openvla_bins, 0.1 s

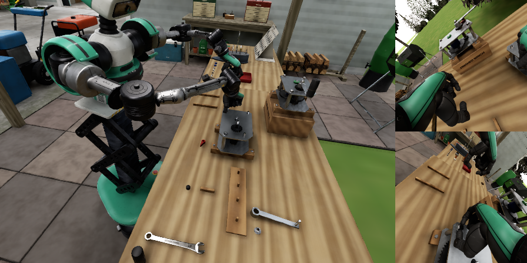R 137 -96 913, -5 78 62, 43 -54 72, 5, tips 18 32 108, 19 60 107, 6 44 71, -10 41 63, -21 40 57. L 173 -270 1038, -5 78 62, -99 -10 4, 16, tips 17 -25 106, 17 -68 107, 6 -43 74, -10 -40 66, -21 -39 60. Base. Camera 1447, 5 -78 -62

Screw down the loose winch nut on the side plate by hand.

128 128 128 128 128 128 29 128 127 128 128 130 128 128 128 128 128 128 128 128 128 128 128 128 128 128 128 128 43 128 128 128 128 128 128 128 128 128 128 128 128 128 128 128 128 128 128
